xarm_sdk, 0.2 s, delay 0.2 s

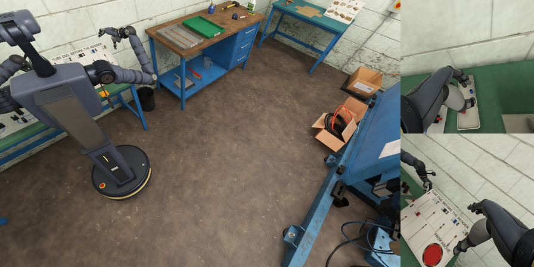R 469 -352 370, 44 37 -82, 63 53 57, 96, tips 15 -12 123, 21 106 124, 4 106 125, -13 107 122, -28 104 102. L 671 162 168, 21 -34 -92, -87 -50 -1, 34, tips 15 -22 124, 23 -71 125, 6 -71 125, -10 -40 66, -21 -39 59. Base. Camera -873 -186 1050, 42 -37 -83, -55 -83 8
right.set_servo_cartesian([469.0, -352.4, 370.0, 145.4, 0.0, 130.0])
right.set_gripper_position(850)
right.move_thumb(15.0, -12.1, 123.1)
right.move_index(21.1, 105.7, 124.2)
right.move_middle(3.9, 106.3, 125.3)
right.move_ring(-12.5, 106.7, 121.6)
right.move_little(-28.1, 104.4, 102.2)
left.set_servo_cartesian([671.0, 162.5, 168.1, -179.2, -23.5, -60.2])
left.set_gripper_position(299)
left.move_thumb(15.2, -22.4, 124.1)
left.move_index(23.4, -70.9, 124.9)
left.move_middle(6.4, -71.4, 125.1)
left.move_ring(-9.8, -40.3, 66.0)
left.move_little(-21.1, -38.8, 59.4)
base.move(0.0, 0.0, 0.0)

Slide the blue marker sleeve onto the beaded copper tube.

right.set_servo_cartesian([469.2, -352.5, 370.0, 145.4, 0.0, 130.0])
right.move_thumb(14.9, -12.0, 123.1)
left.set_servo_cartesian([701.6, 197.4, 82.4, -179.8, -25.0, -53.1])
left.set_gripper_position(296)
left.move_thumb(15.3, -21.6, 124.1)
left.move_middle(6.4, -71.6, 125.1)
left.move_ring(-9.9, -40.4, 66.1)
left.move_little(-20.8, -38.8, 59.5)
